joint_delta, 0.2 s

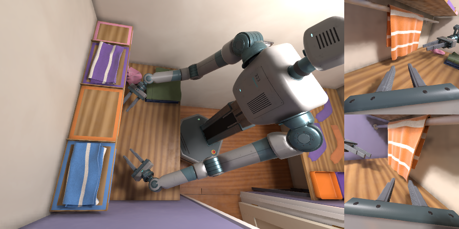R joints 7 19 5 79 80 -42 -70, 696 -318 122, 81 47 -34, 50 -87 0, 47. L joints 35 0 -6 42 80 -61 -82, 758 -7 126, 36 -87 -32, -87 -44 22, 46. Torso joints 939. Base. Camera 724 138 1202, -28 -26 -92, -92 36 17

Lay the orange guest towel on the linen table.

R501500490496473506523500 L514496496474497505461500
